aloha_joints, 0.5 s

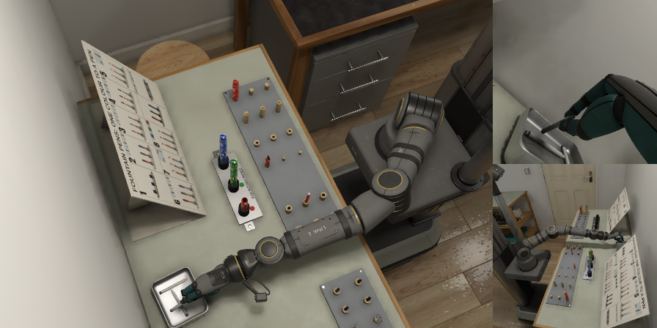R joints -49 77 -70 55 -17 -2 85, 770 210 910, 70 0 -71, 71 0 70, 0, tips 13 30 105, 14 46 106, 5 37 56. Torso joints 434. Base. Camera 776 476 2148, -19 -39 -90, -92 38 3
[-0.856, 1.348, -1.219, 0.953, -0.305, -0.030, 1.484, 0.00, 0.013, 0.030, 0.105, 0.014, 0.046, 0.106, 0.005, 0.037, 0.056, 0.434, 0.000, 0.000, 0.000]

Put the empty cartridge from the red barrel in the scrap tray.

[-0.841, 1.362, -1.220, 0.929, -0.299, -0.025, 1.487, 0.00, 0.014, 0.036, 0.103, 0.014, 0.040, 0.105, 0.005, 0.037, 0.057, 0.434, 0.000, 0.000, 0.000]
